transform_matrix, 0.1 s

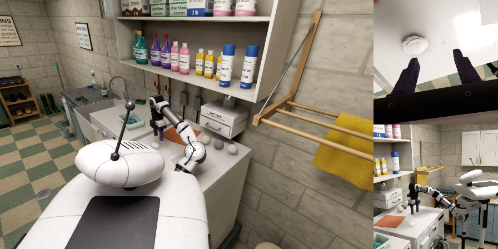R 714 -8 109, 0 1 -100, -81 -59 0, 56. Camera -225 -146 702, 88 -3 -48, -1 -100 3
matrix: 0.592 -0.806 -0.002 0.714 -0.806 -0.592 0.007 -0.008 -0.007 -0.003 -1.000 0.109; gripper: 0.056

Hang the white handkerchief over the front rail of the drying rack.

matrix: 0.356 -0.935 0.000 0.707 -0.935 -0.356 0.008 -0.035 -0.007 -0.003 -1.000 0.102
